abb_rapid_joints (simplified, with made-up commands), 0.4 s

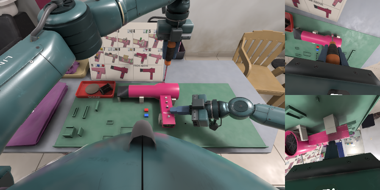R joints 44 74 -78 125 122 -20 -69, 354 -124 93, 24 86 -45, -96 27 0, 0. L joints 98 -15 -87 40 94 -97 -123, 525 -106 233, 0 -1 -100, 2 -100 1, 29. Torso joints 407. Base. Head 0 52. Camera 104 0 508, 62 0 -78, 0 -100 0
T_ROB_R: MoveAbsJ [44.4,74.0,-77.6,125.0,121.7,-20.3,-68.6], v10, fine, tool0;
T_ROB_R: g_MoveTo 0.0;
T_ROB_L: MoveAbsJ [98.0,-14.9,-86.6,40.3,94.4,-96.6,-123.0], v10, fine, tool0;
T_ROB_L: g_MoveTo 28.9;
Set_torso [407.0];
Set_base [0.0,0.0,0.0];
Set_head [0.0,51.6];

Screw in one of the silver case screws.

T_ROB_R: MoveAbsJ [44.6,73.8,-78.1,124.7,121.0,-20.5,-68.0], v10, fine, tool0;
T_ROB_L: MoveAbsJ [97.6,-16.2,-85.5,37.9,93.1,-97.1,-70.4], v30, fine, tool0;
T_ROB_L: g_MoveTo 0.0;
